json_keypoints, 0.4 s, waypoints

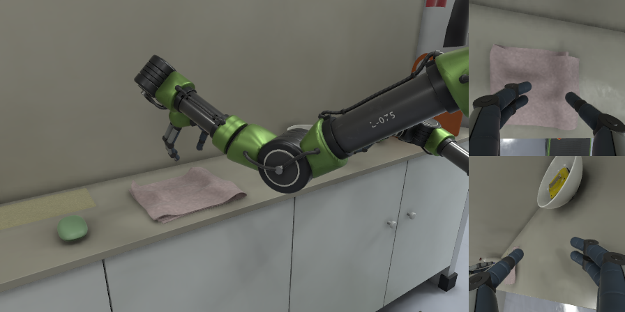R 638 -112 85, 74 52 -42, 0 -63 -77, 70, tips 0 -44 145, 12 43 147, -12 43 147. L 712 411 131, 33 -10 -94, 0 -99 10, 53, tips 0 37 146, 12 -31 148, -12 -35 147. Camera -109 766 436, 80 -49 -35, -53 -85 -1
{"right": {"points": [548.3, -174.0, 136.3, 637.6, -83.5, 120.3, 637.4, -140.3, 50.6], "thumb": [0.0, -44.0, 145.1], "index": [11.5, 43.0, 146.7], "middle": [-11.5, 43.0, 146.7]}, "left": {"points": [672.1, 422.5, 243.2, 711.9, 374.6, 134.3, 712.0, 447.2, 126.8], "thumb": [0.0, 36.8, 146.2], "index": [11.5, -31.1, 147.5], "middle": [-11.5, -35.5, 147.1]}}

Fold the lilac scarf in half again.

{"right": {"points": [548.4, -173.7, 136.3, 637.6, -83.2, 120.3, 637.5, -140.0, 50.7], "thumb": [0.0, -43.8, 145.1], "index": [11.5, 43.5, 146.7], "middle": [-11.5, 42.8, 146.8]}, "left": {"points": [681.4, 518.2, 157.3, 712.5, 478.6, 40.7, 712.5, 561.9, 42.2], "thumb": [0.0, 40.8, 145.2], "index": [11.5, -39.9, 146.4], "middle": [-11.5, -39.2, 147.0]}}
